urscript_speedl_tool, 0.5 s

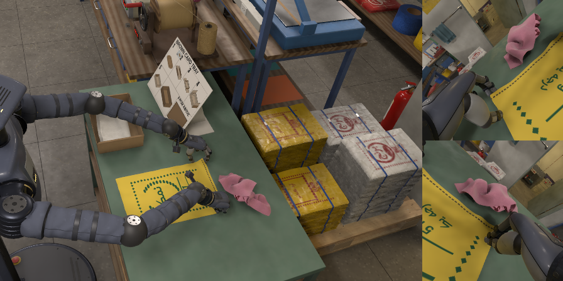R 179 1416 996, 5 100 3, 90 -5 44, 0, tips 15 48 123, 24 48 125, 6 49 125, -10 43 56, -22 42 51. L 103 1406 1243, 17 99 -2, -98 16 -13, 40, tips 15 -19 124, 24 -74 125, 7 -74 125, -10 -41 63, -21 -39 56. Base. Camera 2270, 8 72 69, 99 -11 0

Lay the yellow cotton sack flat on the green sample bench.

speedl(in_tool([0.000, -0.001, -0.010, 0.00, 0.00, 0.00]), a=5) # right
rq_move(255) # right
set_thumb([0.000, 0.000, 0.000]) # right
set_index([0.000, 0.000, 0.000]) # right
set_middle([0.000, 0.000, 0.000]) # right
set_ring([0.000, 0.000, 0.000]) # right
set_little([0.000, 0.000, 0.000]) # right
speedl(in_tool([-0.024, -0.027, -0.006, 0.12, 0.01, -0.09]), a=5) # left
rq_move(143) # left
set_thumb([0.000, -0.003, 0.000]) # left
set_index([0.000, 0.003, 0.000]) # left
set_middle([0.000, 0.000, 0.000]) # left
set_ring([0.000, 0.002, 0.004]) # left
set_little([-0.001, 0.000, 0.006]) # left
set_base([0.000, 0.000, 0.000])
